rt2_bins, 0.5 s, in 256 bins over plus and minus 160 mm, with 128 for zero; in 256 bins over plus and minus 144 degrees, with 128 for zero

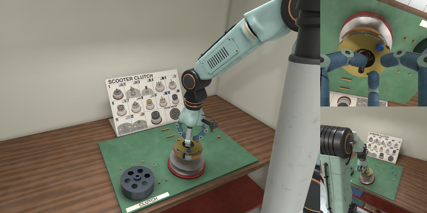R 350 97 164, 1 0 -100, 20 98 1, 23, tips 0 -20 132, 17 10 132, -17 10 132. Base. Camera -172 471 654, 79 -38 -48, -42 -91 1

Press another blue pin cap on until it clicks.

0 193 76 129 128 128 128 209 128 127 128 129 129 128 127 129 128 128 128 128
